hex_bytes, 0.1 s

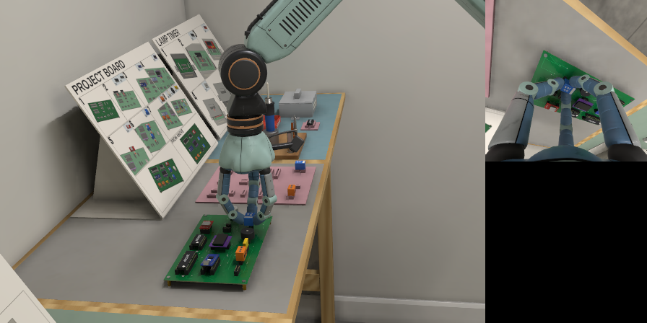R -24 461 953, -2 100 -3, -22 -3 -97, 12, tips 0 -12 146, 13 7 146, -14 8 146. Camera 1354, -3 36 93, 100 8 0

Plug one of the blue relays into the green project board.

800800800800800800FFD800800800800800800800800800
